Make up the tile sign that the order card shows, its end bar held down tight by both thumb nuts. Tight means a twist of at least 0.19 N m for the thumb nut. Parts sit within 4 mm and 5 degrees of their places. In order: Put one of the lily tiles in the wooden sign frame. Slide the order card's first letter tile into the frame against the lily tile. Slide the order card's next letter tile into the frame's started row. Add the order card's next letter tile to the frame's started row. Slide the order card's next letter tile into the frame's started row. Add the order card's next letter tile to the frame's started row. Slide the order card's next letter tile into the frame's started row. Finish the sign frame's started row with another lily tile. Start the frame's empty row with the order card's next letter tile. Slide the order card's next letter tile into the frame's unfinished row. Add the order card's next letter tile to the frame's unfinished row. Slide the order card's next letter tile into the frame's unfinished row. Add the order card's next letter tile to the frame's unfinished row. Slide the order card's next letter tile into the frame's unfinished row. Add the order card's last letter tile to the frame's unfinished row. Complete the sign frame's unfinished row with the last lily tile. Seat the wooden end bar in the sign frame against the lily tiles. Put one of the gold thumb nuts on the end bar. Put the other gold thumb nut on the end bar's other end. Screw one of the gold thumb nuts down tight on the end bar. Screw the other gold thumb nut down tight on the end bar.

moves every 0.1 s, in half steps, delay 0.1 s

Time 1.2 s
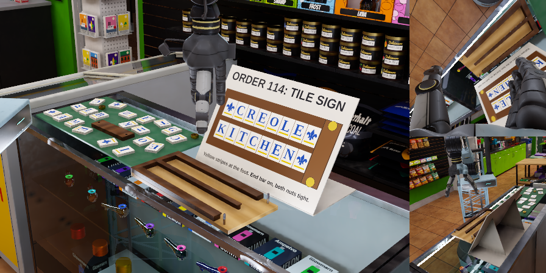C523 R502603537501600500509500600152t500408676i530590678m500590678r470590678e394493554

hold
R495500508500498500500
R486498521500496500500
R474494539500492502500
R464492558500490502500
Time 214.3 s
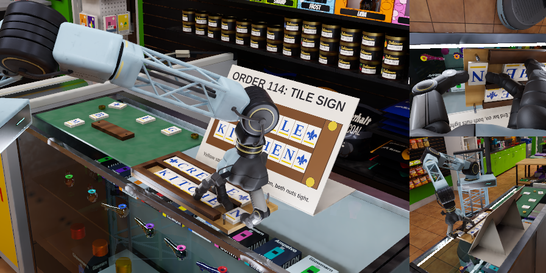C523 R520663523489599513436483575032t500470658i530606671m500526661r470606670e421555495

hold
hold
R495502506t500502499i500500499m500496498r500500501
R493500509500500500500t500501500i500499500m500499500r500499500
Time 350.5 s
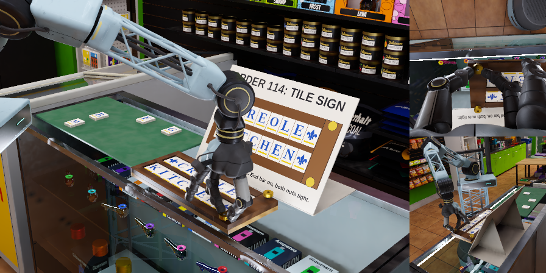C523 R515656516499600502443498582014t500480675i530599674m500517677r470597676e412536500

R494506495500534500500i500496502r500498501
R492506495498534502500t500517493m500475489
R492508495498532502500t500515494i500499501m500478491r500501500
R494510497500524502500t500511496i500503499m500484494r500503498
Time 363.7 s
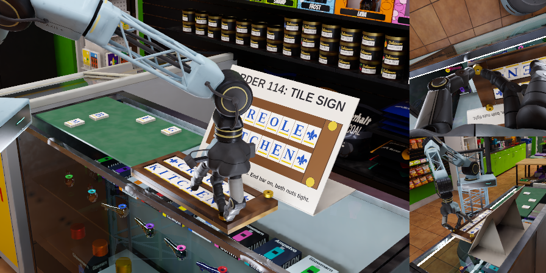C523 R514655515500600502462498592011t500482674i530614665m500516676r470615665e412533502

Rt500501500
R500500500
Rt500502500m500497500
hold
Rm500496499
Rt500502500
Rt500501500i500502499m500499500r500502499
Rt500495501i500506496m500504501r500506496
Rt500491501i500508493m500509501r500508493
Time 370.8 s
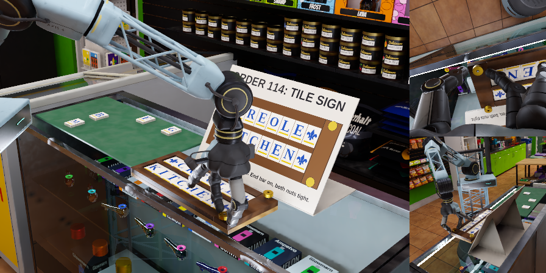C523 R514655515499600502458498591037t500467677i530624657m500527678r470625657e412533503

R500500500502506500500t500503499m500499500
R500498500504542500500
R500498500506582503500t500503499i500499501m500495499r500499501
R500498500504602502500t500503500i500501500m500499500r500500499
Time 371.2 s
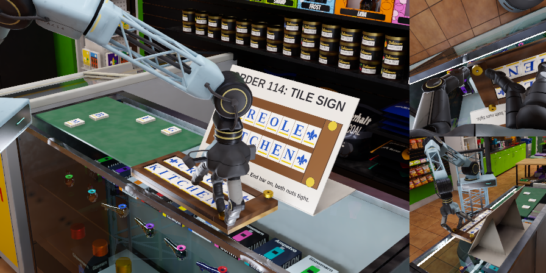C523 R514655515499600504485496599032t500470676i530624657m500525678r470625657e413531505

R500502500502602500500t500502500i500500501m500497499r500499500
R498504500500574500500t500500501i500500499m500501500r500501499e502482522
R498506500500536500500i500499500
R500508500t500503500i500501499m500498501
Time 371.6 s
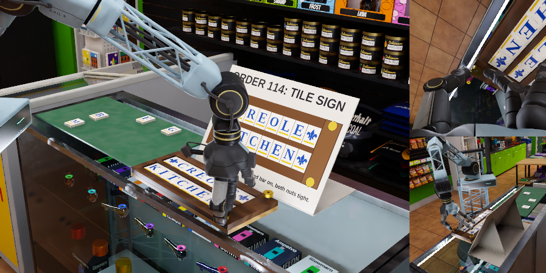C523 R514656516501600505535495593029t500472676i530623658m500524677r470621661e413527509

Rt500505500m500497501
Rt500506500m500496501
R500502500500500500500t500501500m500495500
Rm500494500
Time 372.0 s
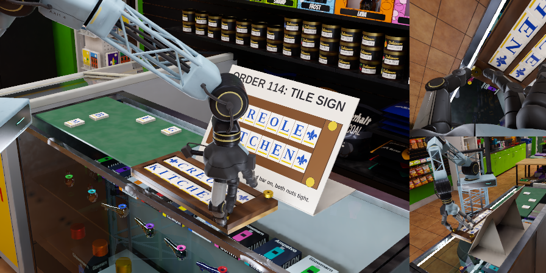C523 R514656515502600505536495593025t500474676i530625657m500522679r470623659e413528509

R500502500t500499499m500494499
Rm500494499
Rm500493499
hold
Rt500501500m500498499
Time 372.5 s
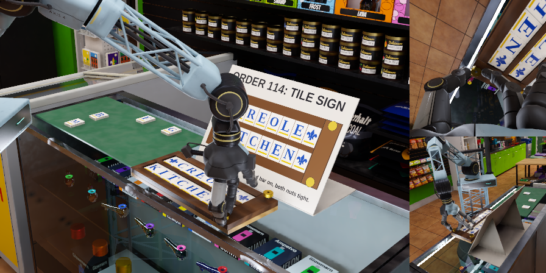C523 R514656515502600505537494593021t500473676i530625657m500518678r470623659e413528509

Rt500505499i500497503m500494498r500500499
Rt500508498i500493506m500489496r500496503
Rt500509497i500493506m500487495r500493506
Ri500492506m500486495r500493505
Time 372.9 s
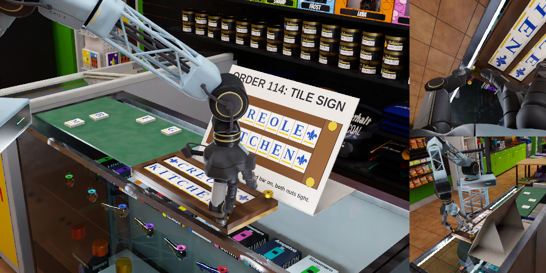C523 R514656515502600505536494593019t500474676i530621660m500517678r470617664e413528509

Ri500492506r500495504
Ri500492506r500495503
Rt500508498i500492505r500494504
Ri500492505
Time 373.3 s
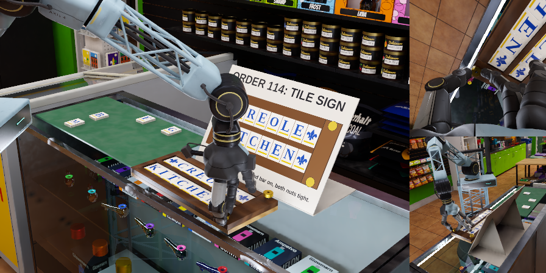C523 R514656515502600505536494593018t500475675i530611667m500516678r470610669e413528509

Ri500492505r500494503
Rt500510497i500492505m500482493r500497502
R498500498t500517494m500473488r500498501
R496500498498502500500t500519493i500496502m500470486r500497502
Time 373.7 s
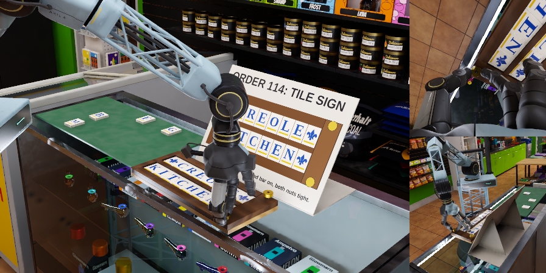C523 R514656515502600505536494593018t500475676i530602673m500516678r470604672e413528509

R496500498498514500500m500470485r500498501
R496500498500526500500i500498501r500497501
R498500498500532500500i500497501
R498500498500532500500r500497501
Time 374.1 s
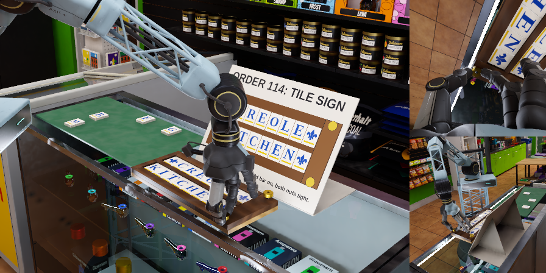C523 R514656515502600505547494588017t500476675i530599675m500516678r470601674e413527510

R498500498498534500500r500496502
R498500498498534500500i500498501r500495502
R498500498500534500500
R498500496500534500500
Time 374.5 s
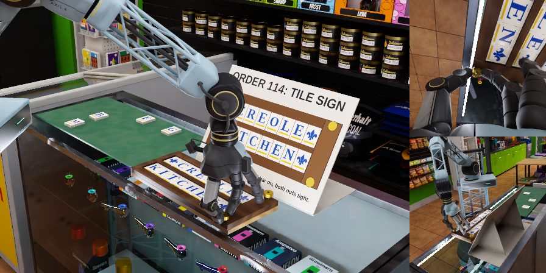C523 R514656515504600504565495576017t500476676i530595676m500517678r470596676e414524514

R498500496500536500500
R500500496498536500500
R503500494498534500500
R503500492500532500500
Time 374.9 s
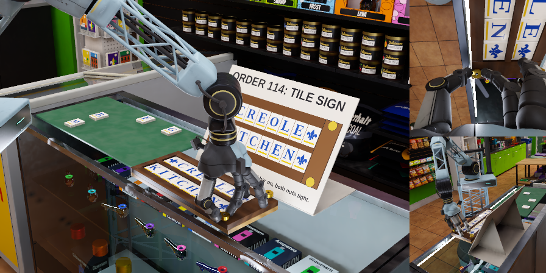C523 R513656516504600503582495557017t500476675i530595677m500516678r470595676e415522518

R503500492500520500500
hold
hold
R500500500500500500500
hold
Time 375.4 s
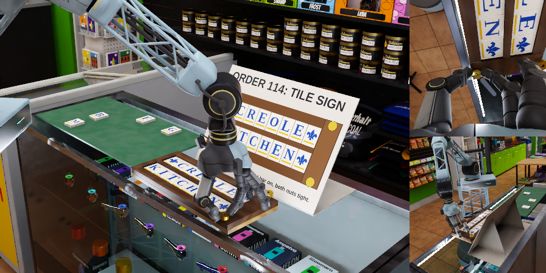C523 R514656516504600503586495550016t500476675i530594677m500516678r470595676e415522519

hold
hold
R500500500500500500500
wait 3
R500500500500500500500
hold
hold
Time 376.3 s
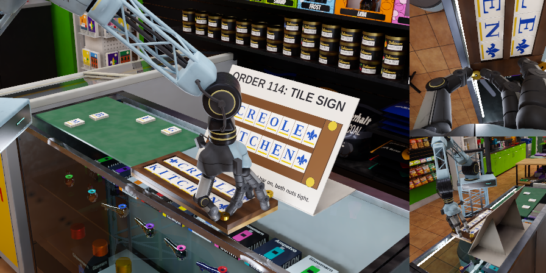C523 R513656517504600503586495551015t500477675i530594677m500515677r470595676e415521519

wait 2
Rt500509497m500485494
Rt500501500m500500501
Rt500499500m500501500
hold
Rt500499499m500500499
Rm500501500
Rt500495500i500502499m500505500r500502499
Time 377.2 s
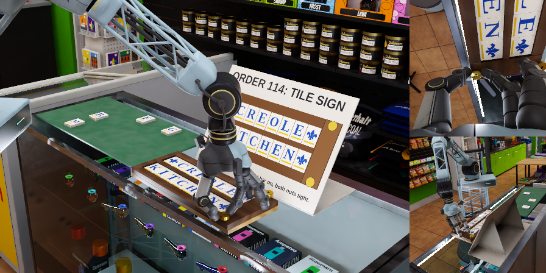C523 R513656517504600503586495551019t500474675i530594677m500517678r470595676e415521519

Rt500494500i500516491m500510500r500515492
Ri500520488m500512500r500517491
Rt500498500i500519488m500510500r500516490
R500496496t500501500i500514490m500503500r500515489
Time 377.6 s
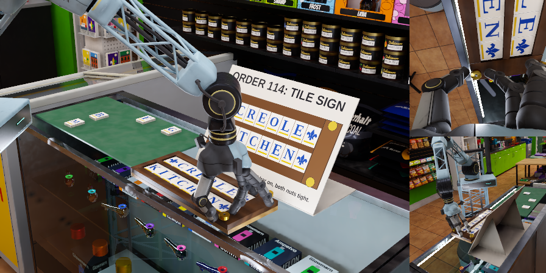C523 R513656517504600503586495551034t500469675i530610668m500527678r470609669e415521519

R501490488498504500500t500503500i500510492m500499500r500513490
R503488486i500508494m500497500
Rr500505496
hold
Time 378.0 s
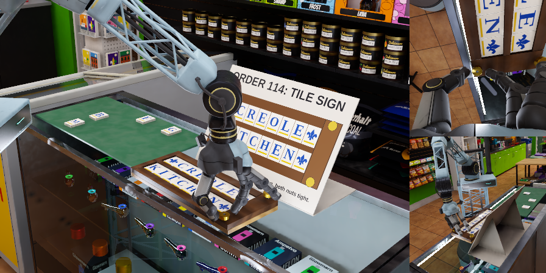C523 R514655515504600503587495549032t500471675i530624658m500527678r470623658e415521520

hold
hold
R498486500
R500472500
R506466505500506500500
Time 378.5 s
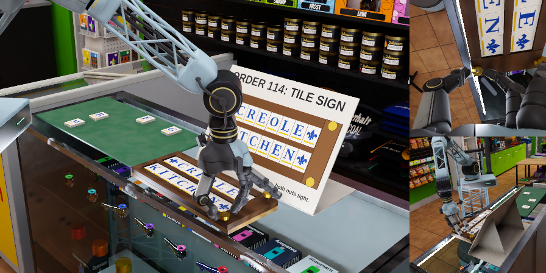C523 R514654515504600503587495550031t500472675i530624657m500526677r470624657e414521520

R513476511500514500500
R526488523500526502500
R535494530500540502500
R550498544498556502500
